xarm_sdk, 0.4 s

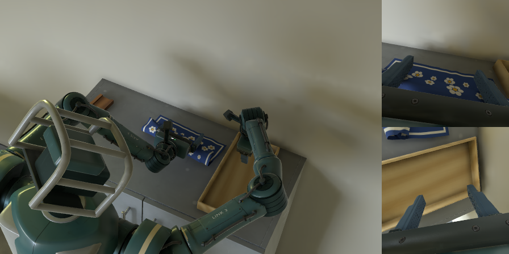R 618 -271 113, 32 1 -95, 95 -1 32, 76. L 635 -39 61, 97 0 -26, -1 -100 -5, 109. Base. Camera -602 -533 1483, 64 25 -73, 43 -90 7
right.set_servo_cartesian([617.5, -271.3, 113.4, 161.3, -0.7, 89.5])
right.set_gripper_position(584)
left.set_servo_cartesian([634.5, -38.7, 60.8, -169.6, -74.6, -10.5])
left.set_gripper_position(842)
base.move(0.0, 0.0, 0.0)

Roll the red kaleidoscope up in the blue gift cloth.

right.set_servo_cartesian([618.2, -271.2, 113.0, 161.4, -0.6, 89.5])
left.set_servo_cartesian([634.6, -38.7, 56.9, -170.9, -74.0, -9.3])
left.set_gripper_position(850)
base.move(-0.2, 0.2, 0.0)
